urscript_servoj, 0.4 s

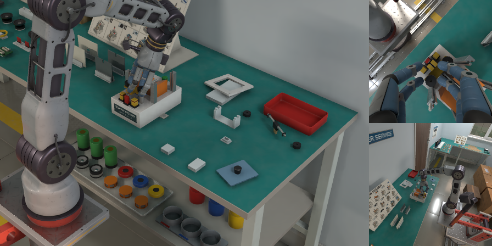R joints 7 6 113 15 78 -55, 684 15 122, -25 28 -93, 74 67 1, 29, tips 18 -23 146, 18 23 146, -18 23 146, -18 -23 146. Torso joints 156. Base. Camera -389 -1053 1100, 62 51 -59, 64 -76 2
servoj([0.1281, 0.1084, 1.9710, 0.2543, 1.3647, -0.9604])
rq_move(196)
set_thumb([0.018, -0.023, 0.146])
set_index([0.018, 0.023, 0.146])
set_middle([-0.018, 0.023, 0.146])
set_ring([-0.018, -0.023, 0.146])
set_torso([0.156])
set_base([0.000, 0.000, 0.0000])

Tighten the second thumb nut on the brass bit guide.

servoj([0.0756, 0.1368, 1.9343, 0.1603, 1.4184, -1.1830])
rq_move(195)
set_thumb([0.018, -0.022, 0.146])
set_index([0.018, 0.022, 0.146])
set_middle([-0.018, 0.023, 0.147])
set_base([0.000, 0.000, -0.0004])
